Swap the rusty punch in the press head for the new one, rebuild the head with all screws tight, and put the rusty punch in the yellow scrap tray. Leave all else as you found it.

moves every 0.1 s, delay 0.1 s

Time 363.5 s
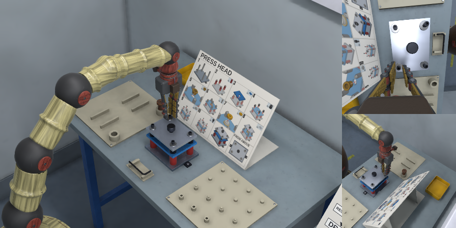C541 R493832643500600500429500429021e422746567

R500498498501442500500
R499498498500442500500
R500499499500442500500
R500499500500442500500
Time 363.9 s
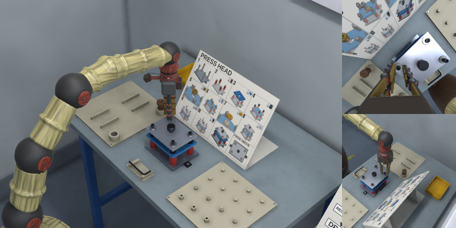C541 R493832643500600500508500400021e422746566

R500499499500442500500
R500498499500442500500
R500498499500442500500
R500498499500442500500
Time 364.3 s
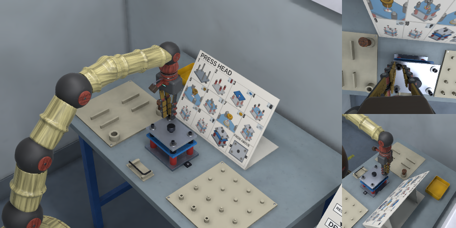C541 R493832643500600500582500442021e422746567

R499498499500442500500
R499498499500442500500
R499499500500442500500
R500499500500442500500
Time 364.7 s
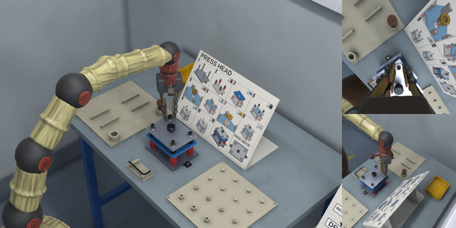C541 R493832643500600500597500525021e422746567

R500498499500442500500
R499498499500442500500
R499498499500442500500
R499498499500442500487
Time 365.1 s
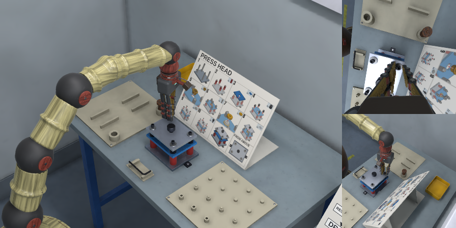C541 R493832643500600500543500590021e422746567

R499498499500442500500
R499499499501446500500
R499499498501466500500
R500498498500488500500
